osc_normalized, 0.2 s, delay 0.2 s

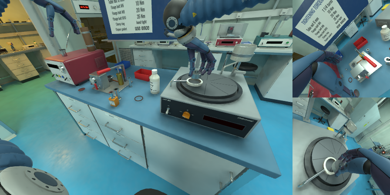R 638 99 228, -1 0 -100, 62 -79 -1, 40, tips 10 37 144, 26 92 144, 6 93 143, -11 112 137. L 518 749 414, 0 0 -100, -100 0 0, 116, tips 15 27 139, 23 -111 142, 6 -111 142, -11 -111 137. Camera 143 50 435, 69 42 -59, 47 -88 -7

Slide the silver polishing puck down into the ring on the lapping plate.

[0.000, 0.000, -0.002, 0.006, 0.003, 0.009, 0.56, 0.000, 0.000, 0.000, 0.000, 0.000, 0.000, 0.000, 0.000, 0.000, 0.000, 0.000, 0.000, -0.002, 0.000, 0.001, 0.000, 0.000, 0.000, -1.00, 0.000, 0.000, 0.000, 0.000, 0.000, 0.000, 0.000, 0.000, 0.000, 0.000, 0.000, 0.000]
